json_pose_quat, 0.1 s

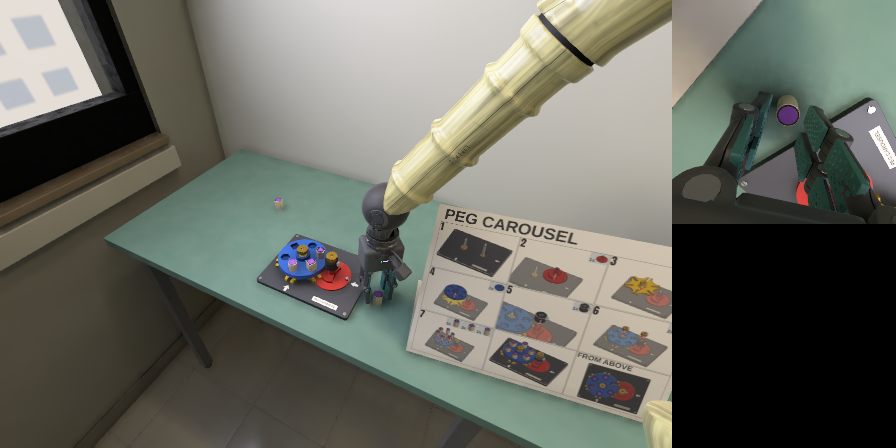R 580 -120 34, -1 0 -100, -14 99 0, 36. Base. Head -3 41. Camera 135 -5 611, 76 -4 -65, -5 -100 0
{"arm": {"position": [0.580, -0.120, 0.034], "rotation": [0.005, 0.071, -0.997, 0.002], "gripper": 0.036}, "base": [0.000, 0.000, 0.000], "head": [-0.054, 0.707]}

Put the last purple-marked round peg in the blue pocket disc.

{"arm": {"position": [0.580, -0.121, 0.034], "gripper": 0.012}}
